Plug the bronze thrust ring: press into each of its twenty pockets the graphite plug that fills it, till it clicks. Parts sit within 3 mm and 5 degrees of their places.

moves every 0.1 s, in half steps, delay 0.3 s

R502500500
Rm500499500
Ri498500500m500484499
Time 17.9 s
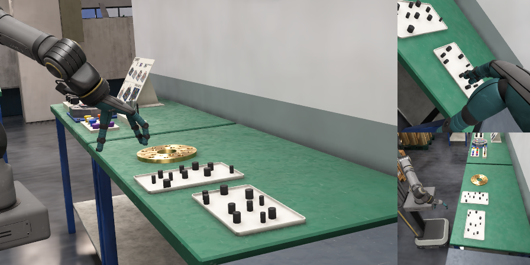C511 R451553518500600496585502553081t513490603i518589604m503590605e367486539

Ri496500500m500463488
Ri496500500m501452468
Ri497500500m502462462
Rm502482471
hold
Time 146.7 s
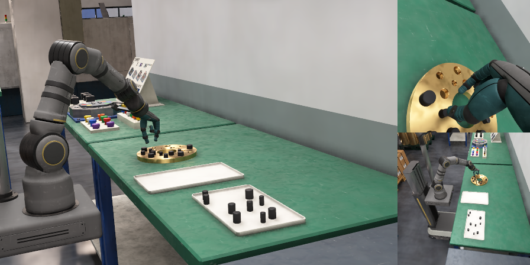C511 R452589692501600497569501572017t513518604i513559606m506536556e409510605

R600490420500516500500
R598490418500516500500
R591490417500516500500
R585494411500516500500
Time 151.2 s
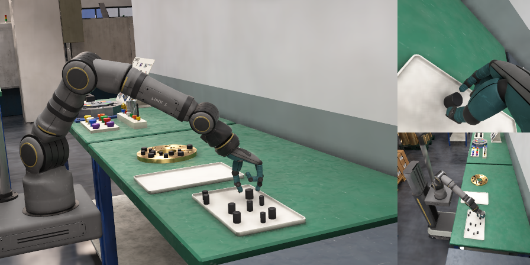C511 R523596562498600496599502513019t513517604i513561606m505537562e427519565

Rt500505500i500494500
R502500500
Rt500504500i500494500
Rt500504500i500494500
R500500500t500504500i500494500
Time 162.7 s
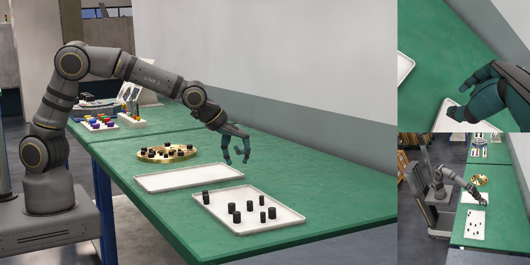C511 R517584583499600497599501516017t512519605i513560605m506537562e419511575

R478504393498514500500
R476508399498514500500
R477510413500512500500
R482510427500510500500
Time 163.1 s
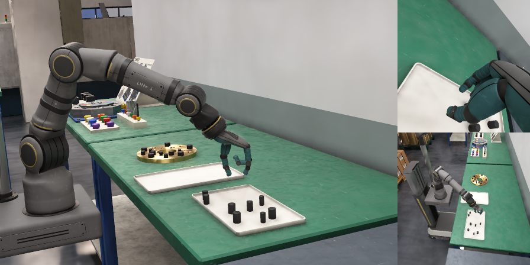C511 R515585561499600497600502506017t512519605i513560605m506537562e418512569

R487508445500508500500
R490508461
R495510478
R498512492500502500500
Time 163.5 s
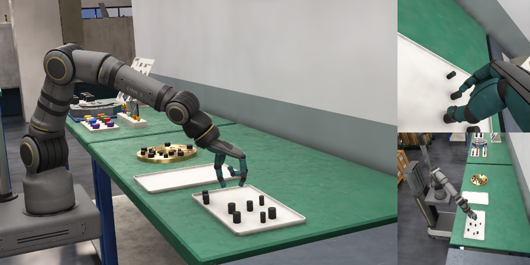C511 R511587543498600497600502498017t512519605i513560605m506537562e417513564

R500512498
R500510500
R500506500
hold
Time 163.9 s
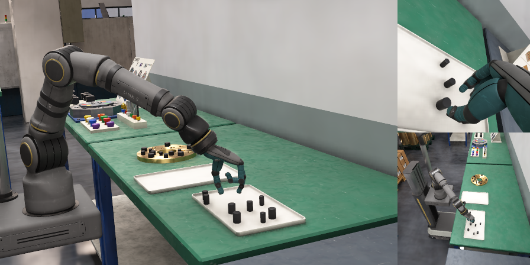C511 R510588538498600497600502496017t512519605i513560605m506537562e417514562

hold
R500500502
hold
hold
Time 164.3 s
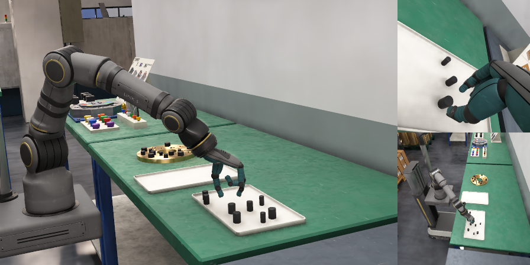C511 R509590538498600497600502495017t512519605i513560605m506537562e417514562

hold
R502510498
R504518498498500500500
R506524500
R506524502
R504522502
R500518502
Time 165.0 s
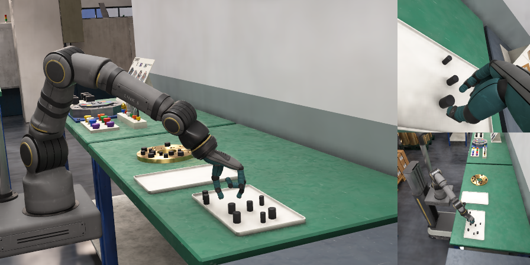C511 R510592538498600497600502495017t512519605i513560605m506537562e418514562

R500510502
hold
hold
hold
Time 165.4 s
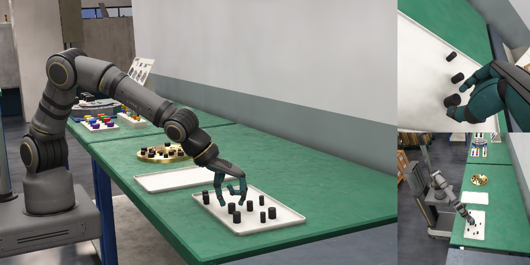C511 R510596538498600497600502495017t512519605i513560605m506537562e419516561

Rt500506500i500496500
R500500498
Rt500506500i500495500
Rt500505500i500495500
Rt500505500i500495500
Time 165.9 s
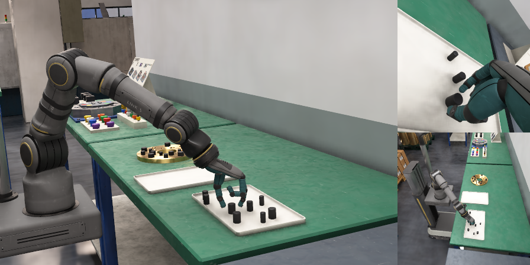C511 R510596538498600497600502495014t513521605i513559605m506537562e419516560

Rt500505500i500495500
Rt500502499i500498499
Rt501506498i501495498m500500499
R502496500i501494498m500500497e496500494
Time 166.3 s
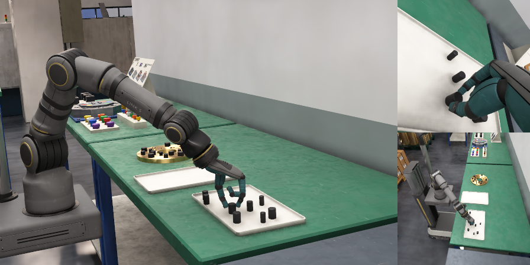C511 R510596538498600497600502495007t513526605i513554606m506537562e419516560

R502486500t501507498i501493499
R504474504m500500497
R507462514500498500500m500500497
R512458533500496500500
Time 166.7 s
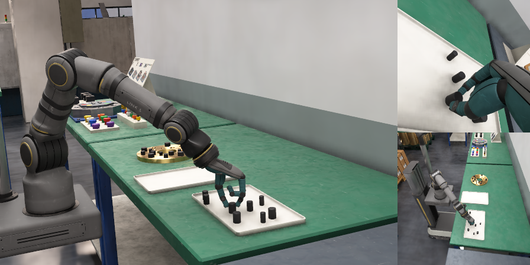C511 R510596538498600497600502495006t513527605i513553605m506537561e419516560

R518462561500494500500
R525470587500492500500m500500497
R528480607500490500500
R527484617500488500500
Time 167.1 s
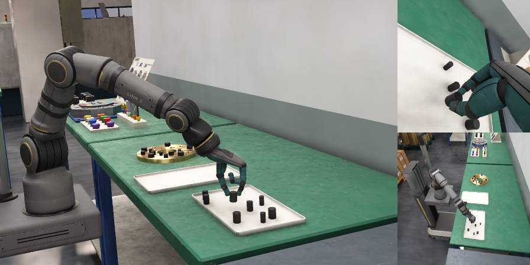C511 R512589542498600496600502497005t513527604i513553606m506537557e418514562

R521488623500488500500
R517488625502488500500
R513490625502488500500
R509492626500488500500
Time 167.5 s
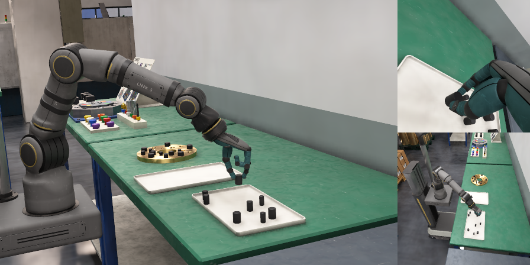C511 R517585562499600496600502504005t513527604i513553606m506537555e419512569

R503494626500488500500
R497494626500488500500
R493492627502488500500
R487494627500488500500
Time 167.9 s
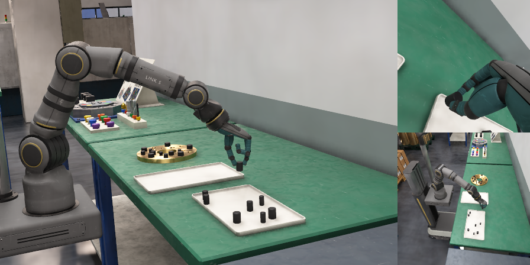C511 R519584586499600496599502511005t513527604i513553606m506537555e420512576

R481498627500490500500
R473502626500490500500
R467504622500488500500
R463504620502488500500
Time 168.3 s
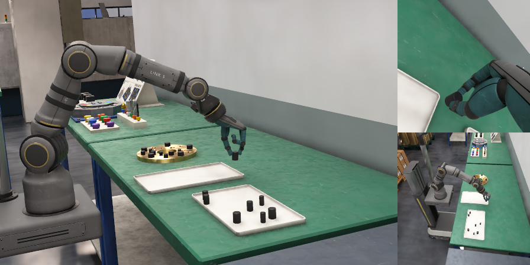C511 R517583610499600496598502519005t513527604i513553606m506537555e421511583

R459504621502488500500
R459502621500488500500
R457500619500488500500
R454500615500488500500
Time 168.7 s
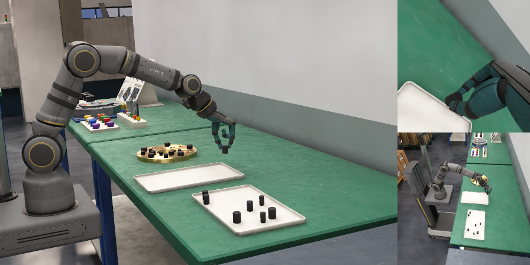C511 R511583633500600496597501526005t513527604i513553606m506537555e420511591

R448504611500488500500e502510532
R440504608500488500500
R432504604502490502500
R428502600502490500500
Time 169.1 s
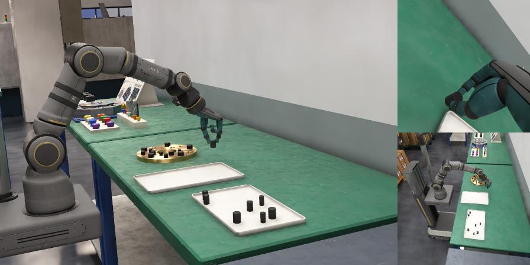C511 R502584656500600496594501534005t513527604i513553606m506537555e420513598

R429506592502490500500
R436508578500490500500
R444508563500492500500
R457508549500494500500
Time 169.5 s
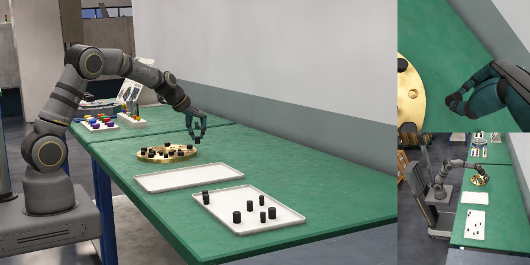C511 R489585676500600496592502540005t513527604i513553606m506537555e419514605

R468510534500494500500t499506499i501493498
R483512519
R492514508
R500514502
